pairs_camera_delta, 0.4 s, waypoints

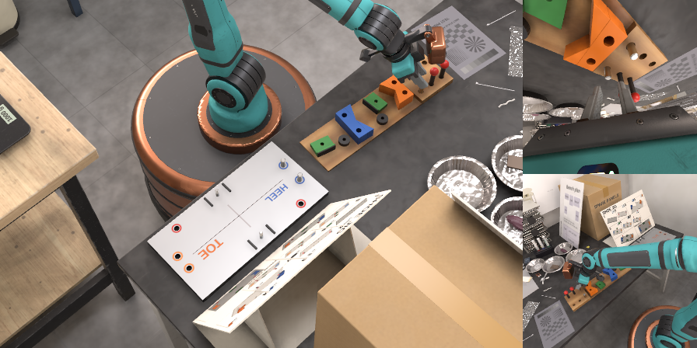R 394 -237 1813, 59 42 69, 2 -86 51, 28. Camera 1528, -4 -51 -86

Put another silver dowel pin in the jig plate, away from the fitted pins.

position x=+7 y=+18 z=+30 rotation rx=+0.0 ry=+0.0 rz=-0.1
